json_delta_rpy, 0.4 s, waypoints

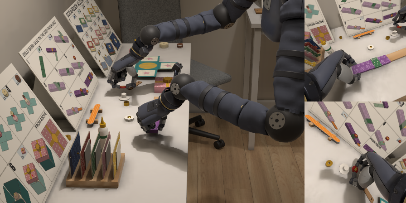R 590 -221 26, 0 0 -100, 100 5 0, 10, tips 18 29 106, 18 63 108, 6 44 64, -10 41 57, -22 41 52. L 461 85 28, -4 -43 -90, -100 0 4, 16, tips 14 -25 124, 15 -68 125, 6 -45 63, -10 -43 56, -22 -42 51. Camera 341 1471 740, 8 -91 -41, -100 -7 -3

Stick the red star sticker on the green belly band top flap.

{"right": {"position": {"x": -7.1, "y": 5.9, "z": 13.6}, "rotation": {"roll": -1.1, "pitch": -0.1, "yaw": 2.5}, "grip": 0.00, "thumb": {"thumb_x": 0.2, "thumb_y": 1.7, "thumb_z": -1.3}, "index": {"index_x": 0.9, "index_y": -5.2, "index_z": -2.1}, "middle": {"middle_x": 0.0, "middle_y": 0.1, "middle_z": 0.0}, "ring": {"ring_x": -0.2, "ring_y": 0.2, "ring_z": -0.1}, "little": {"little_x": 0.4, "little_y": 0.0, "little_z": -0.2}}, "left": {"position": {"x": -0.1, "y": -0.1, "z": 0.2}, "grip": 0.01, "thumb": {"thumb_x": 0.4, "thumb_y": -8.1, "thumb_z": -1.5}, "index": {"index_x": 1.0, "index_y": 7.6, "index_z": -1.8}, "middle": {"middle_x": 0.0, "middle_y": 0.7, "middle_z": -0.3}, "ring": {"ring_x": -0.1, "ring_y": -0.2, "ring_z": -0.3}, "little": {"little_x": 0.6, "little_y": 0.8, "little_z": 0.7}}}
